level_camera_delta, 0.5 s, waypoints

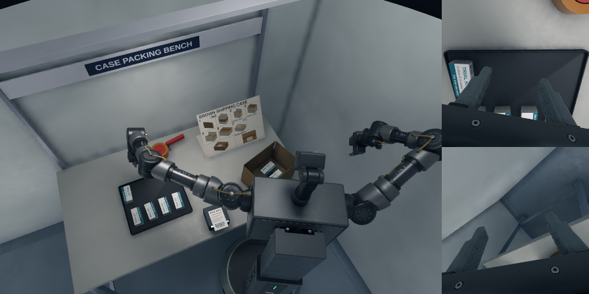R 733 1352 909, 4 93 37, -9 38 -92, 80. L -421 1483 862, -1 100 2, 98 1 17, 64. Base. Camera 1649, 1 83 55, 100 -2 0

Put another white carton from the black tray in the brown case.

R500500500 L395532398498478499500 B500500500
